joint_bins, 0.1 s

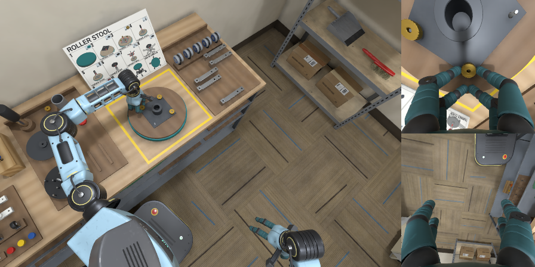R joints 115 71 -82 113 -68 115 138, 376 -303 1048, 0 0 -100, 0 100 0, 112, tips 19 -66 131, 19 66 131, -19 66 131, -19 -66 131. L joints 90 78 -91 87 -90 89 -143, 463 476 849, 0 0 -100, -89 -46 0, 23, tips 19 20 131, 19 -19 131, -19 -8 128, -19 7 128. Torso joints 590. Base. Camera 220 -29 1861, 32 17 -93, 66 -75 9

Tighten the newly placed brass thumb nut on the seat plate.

128 128 128 128 128 128 128 255 128 128 128 128 128 128 128 128 128 128 128 128 126 129 130 132 127 128 177 68 128 129 128 128 128 128 128 128 128 128 128 128 128 128 128 128
